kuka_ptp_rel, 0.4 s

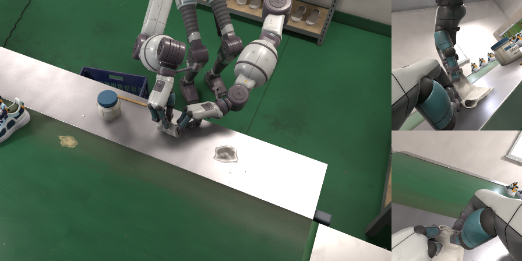R joints 70 30 3 99 3 -94 50, 844 -532 877, 28 4 -96, 56 -82 13, 0, tips 21 46 154, 26 64 155, 9 56 79. L joints 113 -15 -101 35 11 29 73, 859 -490 819, 13 -70 -70, -13 69 -72, 0, tips 30 -55 100, 26 -59 153, 8 -54 93. Torso joints 301. Camera 1678 -797 1997, -55 25 -80, 37 93 4

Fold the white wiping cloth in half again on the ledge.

R: PTP_REL {A1 -1.72, A2 0.03, A3 -0.18, A4 2.62, A5 -1.12, A6 1.06, A7 0.45}
L: PTP_REL {A1 -0.02, A2 -0.06, A3 -0.02, A4 -0.12, A5 -0.01, A6 0.06, A7 0.02}
L: SET_index({index_x 1.2, index_y 6.7, index_z -2.3})
